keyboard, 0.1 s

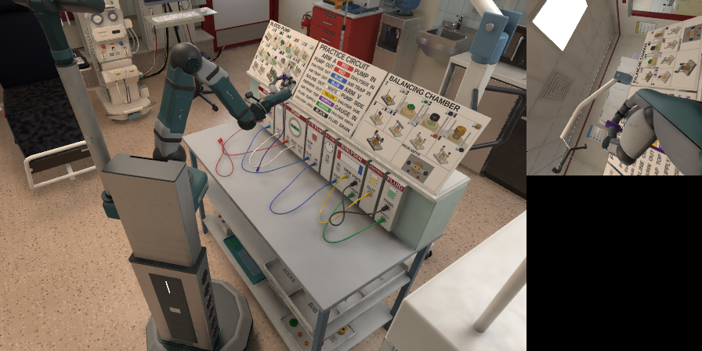R 86 565 1297, 20 -53 82, 97 0 -23, 1, tips 18 35 106, 19 56 108, 6 45 62. Base. Camera 1978, 0 64 77, 100 0 0

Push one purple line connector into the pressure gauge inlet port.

> a4 f1 w6 q1 x1 index 0 1 1
